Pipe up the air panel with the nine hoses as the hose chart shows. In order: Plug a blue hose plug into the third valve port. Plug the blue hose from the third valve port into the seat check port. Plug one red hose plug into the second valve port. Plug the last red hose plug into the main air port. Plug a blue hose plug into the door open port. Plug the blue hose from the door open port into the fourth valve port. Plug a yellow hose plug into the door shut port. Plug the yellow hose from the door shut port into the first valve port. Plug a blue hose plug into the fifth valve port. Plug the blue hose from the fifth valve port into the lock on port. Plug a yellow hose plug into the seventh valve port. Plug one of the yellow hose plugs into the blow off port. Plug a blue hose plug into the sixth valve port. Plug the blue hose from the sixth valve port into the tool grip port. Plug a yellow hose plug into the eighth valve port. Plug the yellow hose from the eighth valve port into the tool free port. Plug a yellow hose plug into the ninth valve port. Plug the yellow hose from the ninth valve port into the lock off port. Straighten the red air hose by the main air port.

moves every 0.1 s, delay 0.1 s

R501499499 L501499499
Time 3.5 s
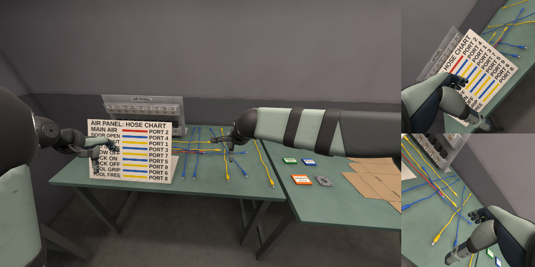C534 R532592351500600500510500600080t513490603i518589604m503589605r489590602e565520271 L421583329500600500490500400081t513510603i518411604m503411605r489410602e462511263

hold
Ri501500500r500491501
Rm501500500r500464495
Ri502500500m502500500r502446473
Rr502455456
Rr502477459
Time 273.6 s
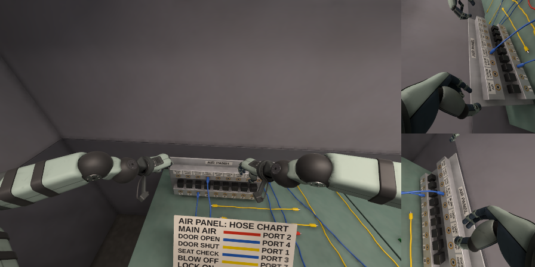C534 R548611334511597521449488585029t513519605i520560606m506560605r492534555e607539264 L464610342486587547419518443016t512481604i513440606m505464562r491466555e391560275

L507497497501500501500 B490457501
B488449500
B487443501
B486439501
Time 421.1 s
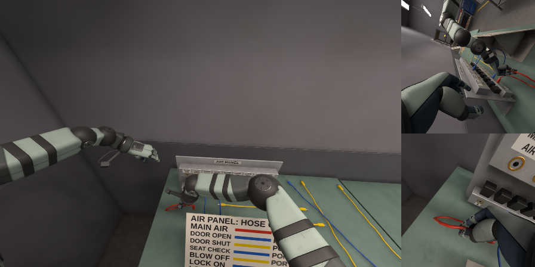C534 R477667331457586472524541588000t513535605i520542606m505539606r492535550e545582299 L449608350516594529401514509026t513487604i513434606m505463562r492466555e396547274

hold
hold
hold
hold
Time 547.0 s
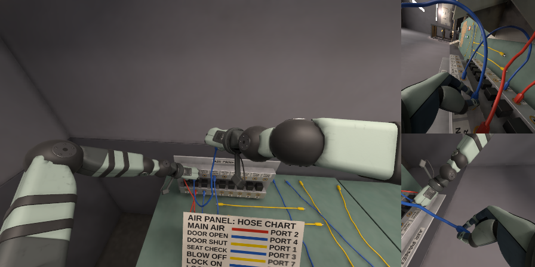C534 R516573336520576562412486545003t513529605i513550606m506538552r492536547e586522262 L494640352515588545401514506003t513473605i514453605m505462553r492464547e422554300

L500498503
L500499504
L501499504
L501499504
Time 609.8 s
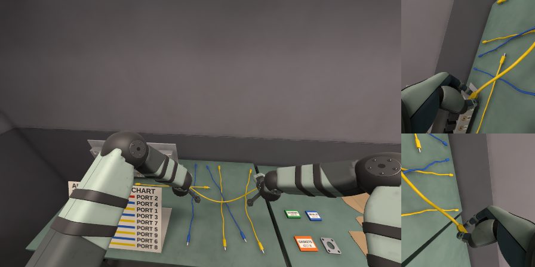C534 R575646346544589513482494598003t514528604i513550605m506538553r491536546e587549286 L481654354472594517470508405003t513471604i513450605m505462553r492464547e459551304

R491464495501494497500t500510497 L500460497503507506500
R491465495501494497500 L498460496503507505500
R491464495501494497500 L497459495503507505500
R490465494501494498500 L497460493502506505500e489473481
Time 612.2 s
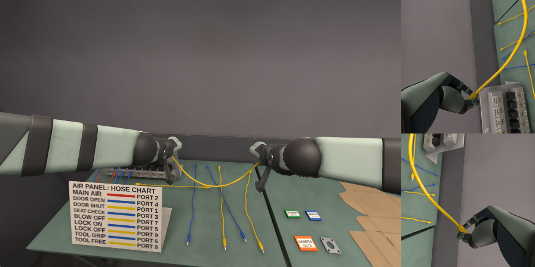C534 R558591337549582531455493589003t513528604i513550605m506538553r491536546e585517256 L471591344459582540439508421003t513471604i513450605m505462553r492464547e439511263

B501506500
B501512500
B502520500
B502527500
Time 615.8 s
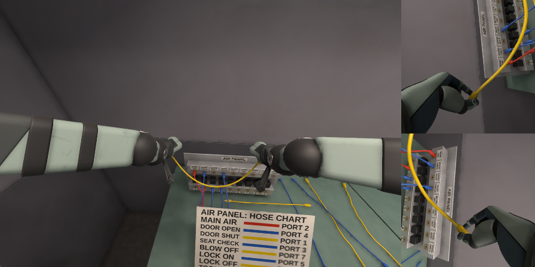C534 R558591337549582531455493589003t512528604i513550605m506538553r491536546e585517256 L471591345458582540439508421003t513471604i513450605m505462553r492464547e439511263

R496501501499496501500 L499493499500502500500e490502502
R495505503499494501500 L500491499501503500500
R493508504499493502500 L501491499501504500500e484504502
R491512505498491502500 L501489499501505500500
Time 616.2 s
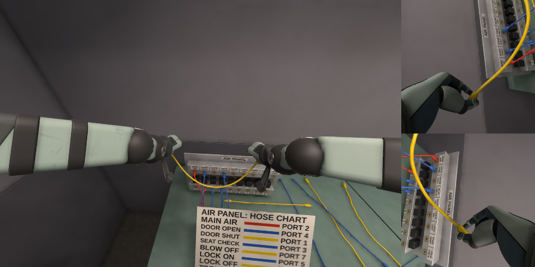C534 R555593338545583534448494585003t512528604i513550605m506538553r491536546e587519257 L471588345460581543436509424003t513471604i513450605m505462553r492464547e434511263

R489514506498488503500 L502488499501506500500e482505501
R487515506498487503500 L503488499501507500500
R488515506498488503500 L503488499501507500500e483506502
R488515506498488502500 L504488499502506500500e484507502
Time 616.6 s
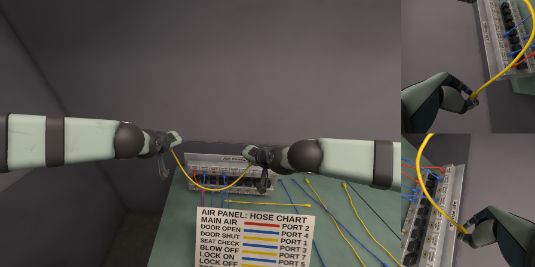C534 R551599341537585537436494577003t512528604i513550605m506538553r491536546e591523260 L472584345464581547430509429003t513471604i513450605m505462553r492464547e429513262

R487516505497487503500 L504489498502506500500
R486516505497487503500t503510497 L504490499501506500500e487506503
R487515505498488503500 L505491499501506500500
R486516505498488503500 L504493499501506500500e487508506
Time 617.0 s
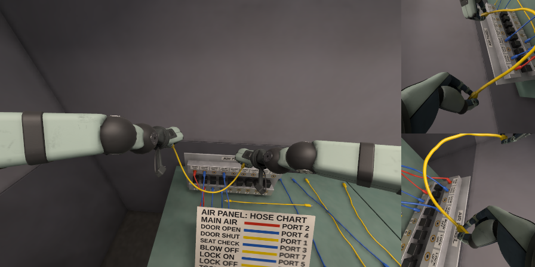C534 R544606344525588540422494562003t513528604i513550605m506538553r491536546e595531266 L475579345469580552423511437002t513471604i513450605m505462553r492464547e421516263

R486516504498487503500 L505493498501507499500
R485517504498487503500 L505494499501507499500e488509506
R485516503498488502500 L505494499501506500500
R484516503497488502500 L506496498501506500500e492508508
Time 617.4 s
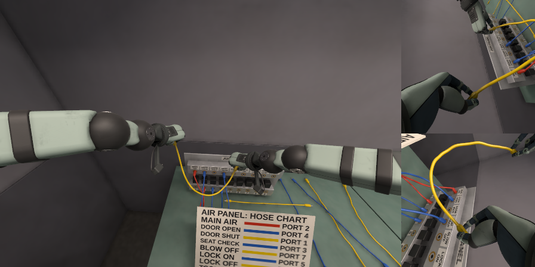C534 R539613346516590541413493549003t514528604i513549605m506538553r491536546e596535270 L477577345474579555418512444002t512471604i513450605m505462553r492464547e417518264

R484516503497487503500 L508496498501507500500
R482516503498487503500 L508496498501507500500e493509509
R481515503498488503500t500510497i502491497 L509496498501506500500t502489497
R480515503498488503500 L509496498501506500500
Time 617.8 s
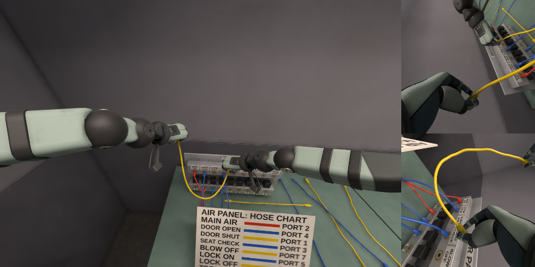C534 R530621348504592539405491531003t514528604i513549605m506538553r491536546e594543278 L481575345480578559413513453003t512471604i513450605m505462553r492464547e414522266

R480516502498488503500 L510496498502507500500
R481517502497488503500 L512497498502507499500
R483517502497488503500 L512497498501506500500
R485519503498487503500 L513497498501506500500
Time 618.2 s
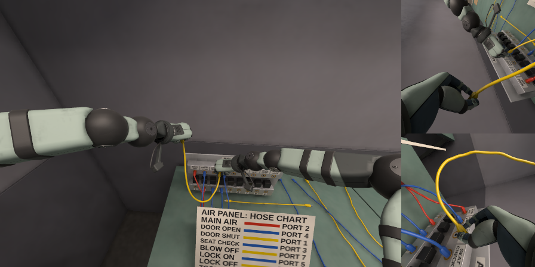C534 R522628349494594534402488514003t513528604i514550605m506538553r491536546e589549285 L486574345486577562408514462003t513471605i513450605m505462553r492464547e414522268

R489521503498488502500 L514498498501507500500
R493522504499493501500 L512499498501506500500
R496521505 L509499498501505500500e501504508
R498518504 L507499497
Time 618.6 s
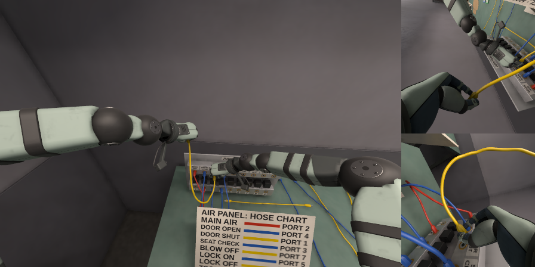C534 R518637351488594532401486503003t513528604i514550605m506538553r491536546e585557290 L491573345491576564406514470003t513471605i513450605m505462553r492464547e415523269

R499513503500500500500 L505499497501502499500
R500507501 L503499498
R501502499 L501499498500501500500
hold
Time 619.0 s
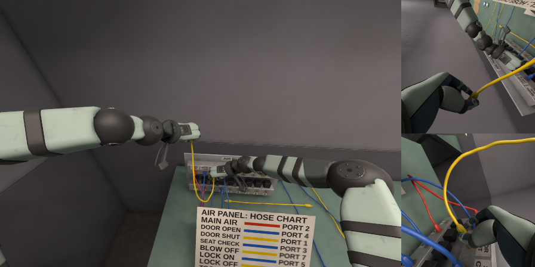C534 R518641353488594531401486503003t513528604i514550605m506538553r491536546e584560291 L492573345493576565405515472003t513471605i513450605m505462553r492464547e415523270

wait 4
R501499499
hold
hold
hold
R501499500
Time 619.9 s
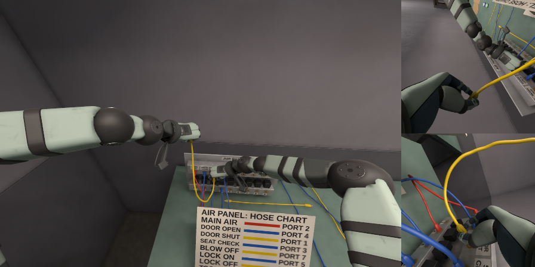C534 R518641353488594532401486503003t513528604i514550605m506538553r491536546e584560291 L492573345493576565405514473003t513471605i513450605m505462553r492464547e415523270

R501499501500501500500
R501499501500502500500
R501498502500503500500
R501498502
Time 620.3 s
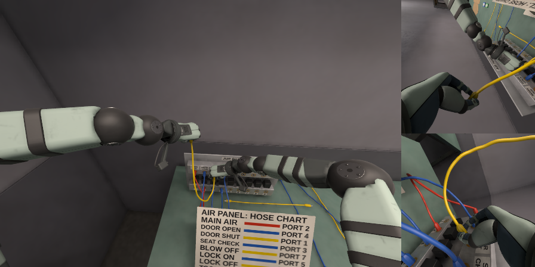C534 R518641354489594532401486506003t513528604i514550605m506538553r491536546e584560291 L492573345493576565405514472003t513471605i513450605m505462553r492464547e415523270

hold
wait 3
R500498499
hold
R500498499
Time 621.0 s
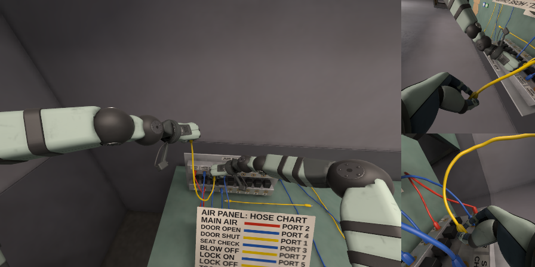C534 R518641354489594532401486506003t513528604i514550605m506538553r491536546e584560291 L492573345493576565405514472003t513471605i513450605m505462553r492464547e415523270

R500498499
R500498500
hold
R500499500
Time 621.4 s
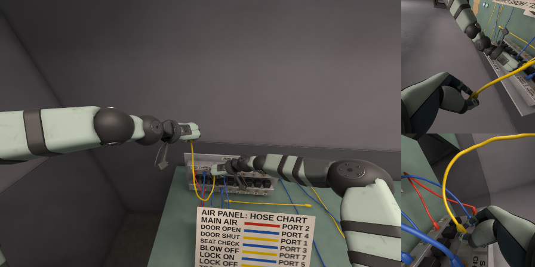C534 R518640355489594532401486506003t513528604i514550605m506538553r491536546e584560292 L492573345493576565405514472003t513471605i513450605m505462553r492464547e415523270

R500499500
R500499501
hold
hold
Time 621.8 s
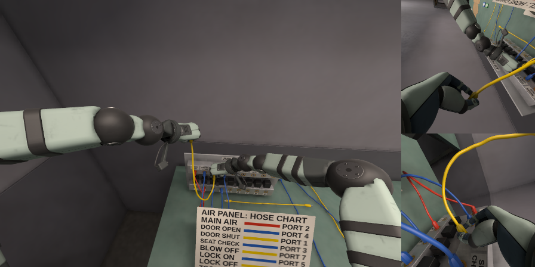C534 R518640355489594532401486506003t514528604i514550605m506538553r491536546e583560292 L492573345493576565405514472003t513471605i513450605m505462553r492464547e415523270

R500499499
hold
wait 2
R500500499
hold
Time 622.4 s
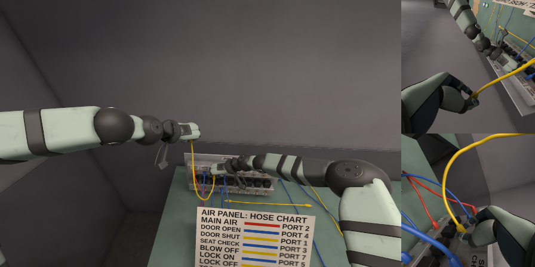C534 R518640355489594532401486506003t514528604i514550605m506538553r491536546e583560292 L492573345493576565405514472003t513471605i513450605m505462553r492464547e415523270

R500501499
hold
hold
R501499500
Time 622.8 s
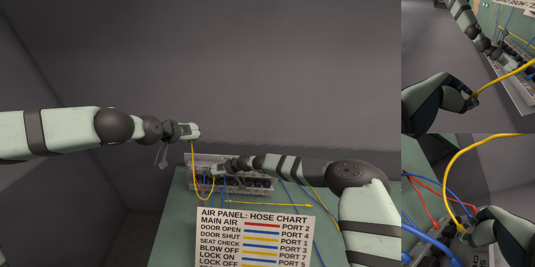C534 R518641355489594532401486506003t514528604i514550605m506538553r491536546e583560292 L492573345493576565405514472003t513471605i513450605m505462553r492464547e415523270

hold
R500499500
R500499500
hold
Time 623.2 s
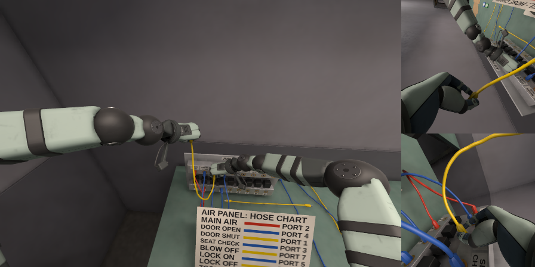C534 R518641356489594532401486506003t514528604i514550605m506538553r491536546e583561292 L492573345493576565405514473003t513471605i513450605m505462553r492464547e415523270

hold
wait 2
R500499500501500500500
R500498500503501500500
R501498500505501500500e505503499
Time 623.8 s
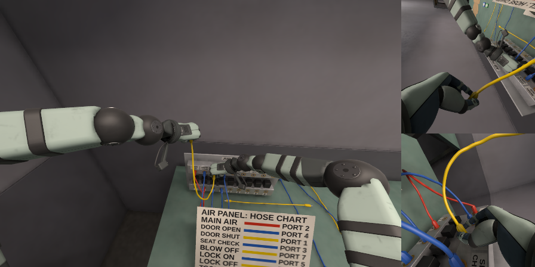C534 R518641356489594533401486506003t514528604i514550605m506538553r491536546e583560292 L492573345493576565405514472003t513471605i513450605m505462553r492464547e415523270

R501498500506501500500
R501498499505501500500
R501498500505501500500
R500498500506501500500
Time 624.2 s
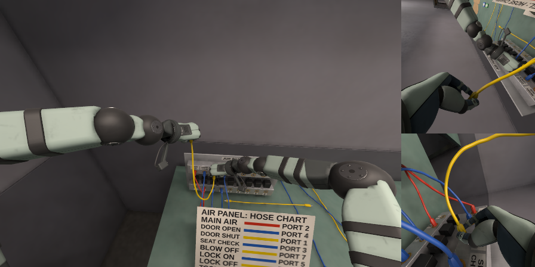C534 R518640356490592539401486507003t514528604i514550605m506538553r491536546e585561292 L492573345493576565405514473003t513471605i513450605m505462553r492464547e415523270

R500498499506501500500
R501497499506501499500
R501497500506501499500
R500498500505501500500
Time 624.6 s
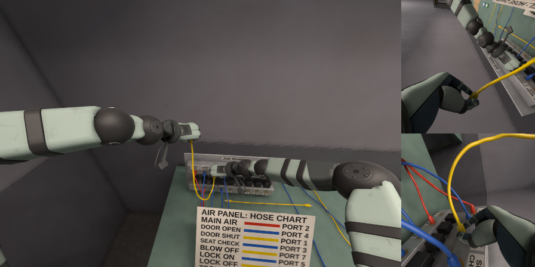C534 R518640356491588546401486507003t515528604i514550605m506538553r491536546e586560291 L492573345493576565405514473003t513471605i513450605m505462553r492464547e415523270

hold
R501499500
hold
hold
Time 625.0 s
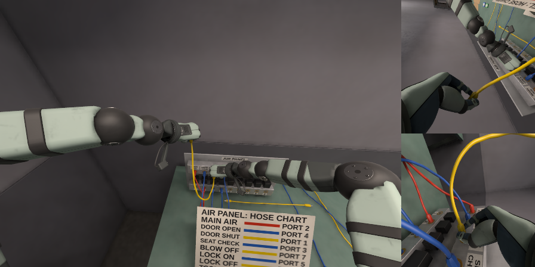C534 R518640356491587549401486507003t515528604i514550605m506538553r491536546e587560291 L492573345493576565405514473003t513471605i513450605m505462553r492464547e415523270

Rt500516494i502485494m500500501r500500501
Rt501525489i503477488
Rt502527488i504475487
hold
Rm500500499
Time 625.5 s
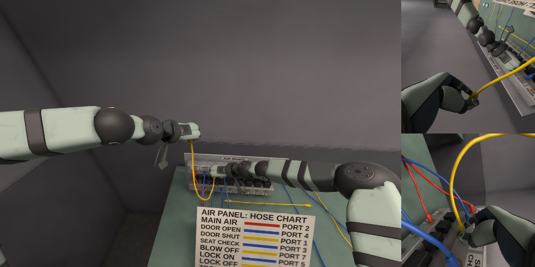C534 R518640356491587549401486507001t515529604i514549605m506538554r491536547e587560290 L492573345493576565405514472003t513471605i513450605m505462553r492464547e415523270

Rt501526488
R501499501
R501499502
hold
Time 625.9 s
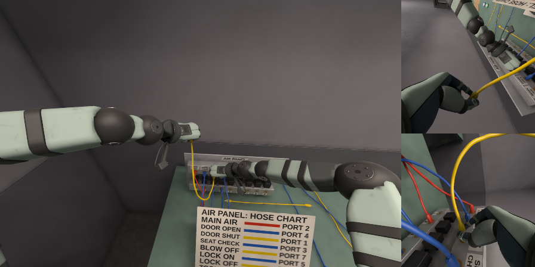C534 R518639357491587549401486507001t515529604i513549605m506538553r491536547e587560291 L492573345493576565405514473003t513471605i513450605m505462553r492464547e415523270

R501499503 L501500500
R501499504
R502499504
R501499503
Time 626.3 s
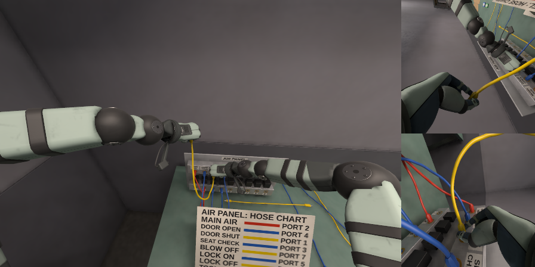C534 R518639357491587549401486507001t515529604i513549605m506538553r491536547e586560291 L492573345493576565405514473003t513471605i513450605m505462553r492464547e415523271

R501498504
hold
R501499505
R501499506
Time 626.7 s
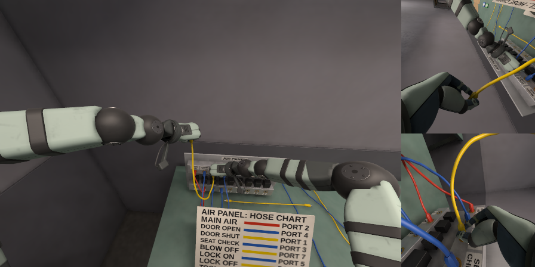C534 R518639358491587549401486506001t516529604i513549605m506538553r491536547e586560292 L492573345493576565405514473003t513471605i513450605m505462553r492464547e415523271

R502499507t499526488r500500499 L500500500
hold
R502498508
R502498509
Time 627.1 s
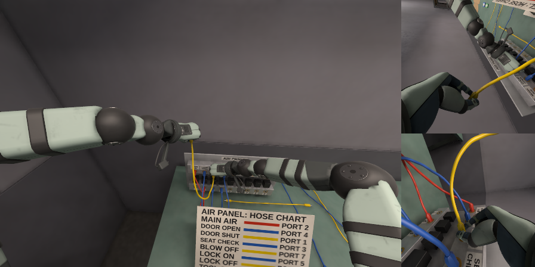C534 R518640359490587548401486506001t516529604i514549605m506538553r491536547e585561292 L492573345493576565405514473003t513471605i513450605m505462553r492464547e415524272

R502499509t497526488
R502499510
hold
Rt500526487
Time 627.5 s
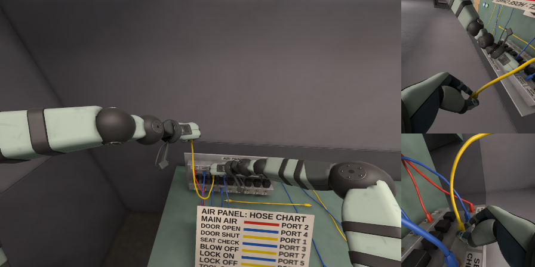C534 R518640359490587548401486506001t517529604i514548604m506538553r491536546e585561293 L492573346493576565405514473003t513471605i513450605m505462553r492464547e415524272

hold
hold
hold
R502499509
R502499510
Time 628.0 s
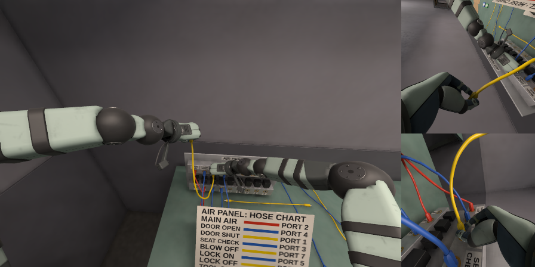C534 R518640360490587548401486506001t519529604i514549604m506538553r491536546e585561293 L492573346493576565405514473003t513471605i513450605m505462553r492464547e415524272

R502499510
R502499511
hold
R502499511
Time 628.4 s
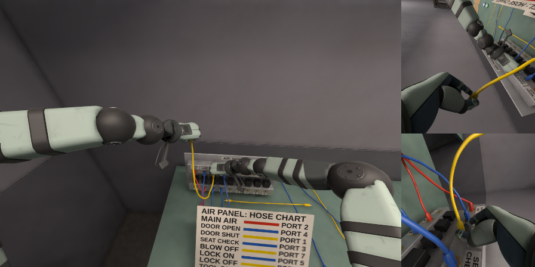C534 R518639360490587548401486506001t520529604i514548604m506538553r491536546e584561294 L492573346493576565405514473003t513471605i513450605m505462553r492464547e415524273

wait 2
R502499512
hold
R502499513
R502499514
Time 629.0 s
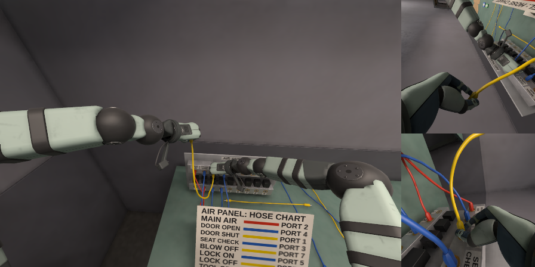C534 R518639361490587548401486505001t520529604i514548604m506538553r491536546e584562294 L492573346493576565405514473003t513471605i513450605m505462553r492464547e415524273

R502499515
hold
hold
hold
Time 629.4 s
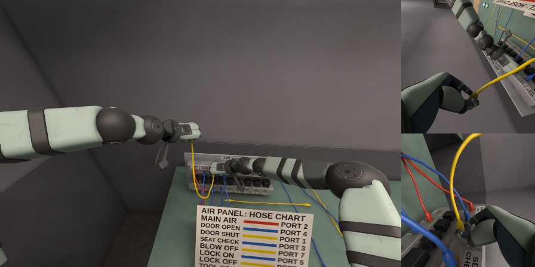C534 R518639361490587548401486505001t521529604i514548604m506538553r491536546e584562295 L492573346493575565405514473003t513471605i513450605m505462553r492464547e415524273

R502499514t496523491i504480491
R502499512t495520492i503482492
R502499511t495518493i503484493
R502499510t495517494i503486494
R502499508t494516494
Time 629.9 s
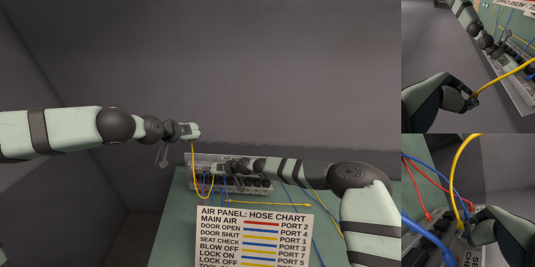C534 R518639361490587549401486506002t521529604i515548604m506538553r491536546e584562294 L492573346493576565405514473003t513471605i513450605m505462553r492464547e415524273

R502500507t494516495i501487495
R502500505t494516495
R502500504t494515495
R502500503i500488495
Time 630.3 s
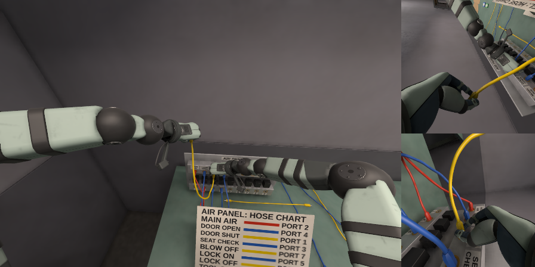C534 R518639360490587549401486506002t520528604i515549605m506538553r491536546e585561293 L492573346493576565405514473003t513471605i513450605m505462553r492464547e415524272

R501500502
R501499500t495514495
R501499500
hold
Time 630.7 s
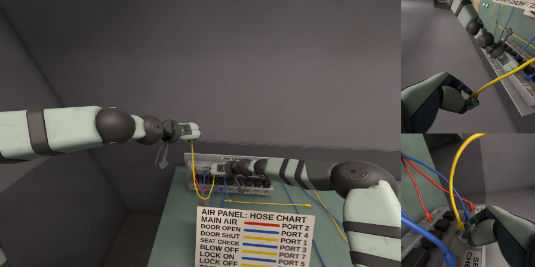C534 R518639359491587549401486507002t518529604i513549605m506538553r491536546e585560291 L492573345493576565405514473003t513471605i513450605m505462553r492464547e415524271

hold
R500499498t497510497i502491497
R500499496t499503499i501497499
Rt501500500i500501500
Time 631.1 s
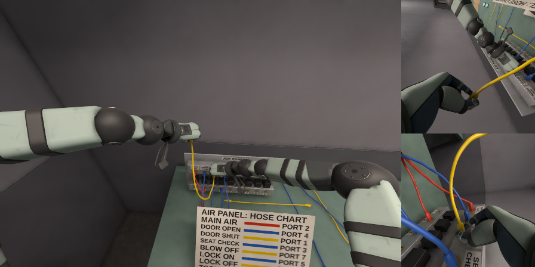C534 R518639358491587549401486507003t518528604i514550605m506538553r491536546e586560291 L492573345493576565405514473003t513471605i513450605m505462553r492464547e415523270

Rt501499500
R500500496500498500500
R501500494500496500500t500499500i500501500
R501500494500495500500t500497500i500503500
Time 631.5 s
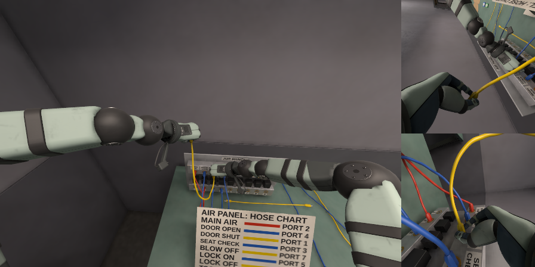C534 R518639357489587549401486504005t518526605i513551605m506538553r491536546e586560290 L492573345493576565405514473003t513471605i513450605m505462553r492464547e415523270

R501499494500494500500t500496500i499504500
R501499494500494500500i500503500m500500501r500500501
R501500495501495500500t497498500m500499505r500499504
R501500496t496499500i500501500m500497505r500499505
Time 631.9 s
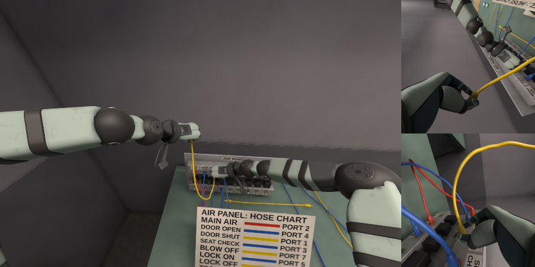C534 R519639355486587548401486497010t518523605i513555605m506538553r491536547e587560290 L492573345493576565405514472003t513471605i513450605m505462553r492464547e415523270

R500500497500499500500t496499500i500501500m500499506
Rt497499500m500499503r501499505
hold
Rt499502500m500501504r501499504
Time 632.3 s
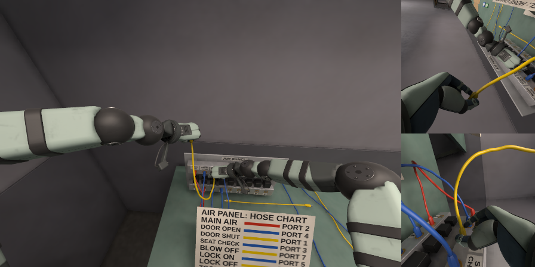C534 R519639354485586548401486495011t514522605i513556605m506535559r492534553e587560290 L492573345493576565405514472003t513471605i513450605m505462553r492464547e415523270

R500499500t499506500i500497501
Rr500500501
R500499501t500505500i500496500
R499500501t500505500i500494500
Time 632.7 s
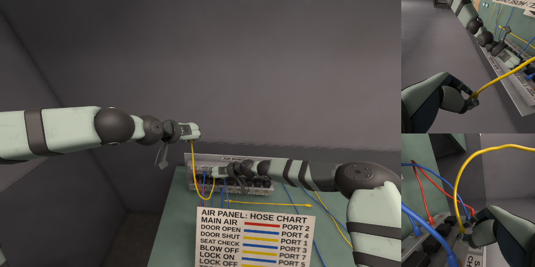C534 R519639355485586548401486495006t513527605i513554606m506537563r492534555e587560290 L492573345493576565405514473003t513471605i513450605m505462553r492464547e415523270

Rt500505500i501493500
Rt499500500i500496500
R500499499t500510496i501491496m500500499r500500499
Rt502520492i503482492m500500497r500500497
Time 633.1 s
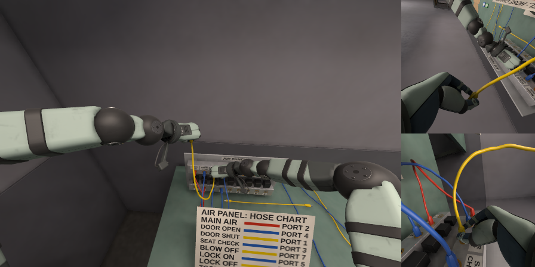C534 R518639355485586548401486495003t513527605i513550606m506537563r492534555e586560291 L492573345493576565405514473003t513471605i513450605m505462553r492464547e415523270

Rt503528487i505477488
Rt503526488m500500497
Ri505477489m500500497r500500498
Rt501518493i503483493r500500498
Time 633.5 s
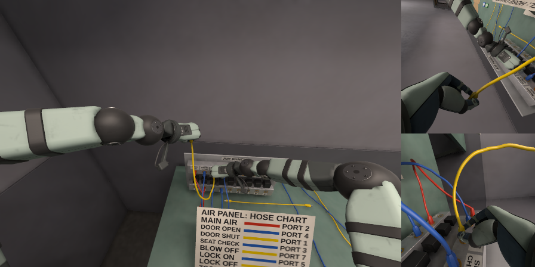C534 R518639355485586548401486495001t513530604i513549605m506537559r492534552e586560290 L492573345493576565405514473003t513471605i513450605m505462553r492464547e415523270

Rt501512496i502490496m500500497r500500498
Rr500500498
Rm500500497r500500498
R500500500i502489496r500500498
R500500501
Rt501513496i502487496m500500498r500501498
